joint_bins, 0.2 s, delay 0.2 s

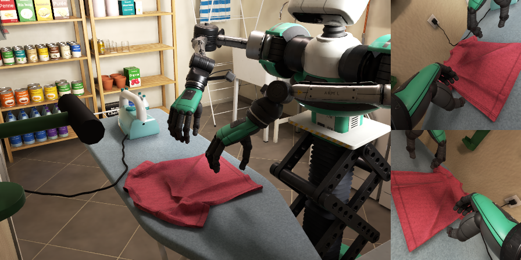R joints 111 54 -104 117 72 -50 38, 503 -95 972, 4 2 -100, 83 55 4, 46, tips 15 16 124, 21 77 125, 4 77 125, -12 78 122, -28 80 109. L joints 110 57 -103 116 76 -50 32, 508 113 970, 2 -2 -100, -83 56 -3, 47, tips 15 -16 125, 21 -77 125, 4 -77 126, -12 -78 122, -28 -80 110. Torso joints 240. Base. Camera 963 750 1388, -45 -80 -38, -87 50 -2

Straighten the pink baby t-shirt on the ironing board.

124 135 126 144 115 126 140 124 128 128 128 128 128 128 128 128 128 128 128 128 128 128 128 124 135 126 141 119 127 134 124 128 128 128 128 128 128 128 128 128 128 128 128 128 128 128 128 128 128 128
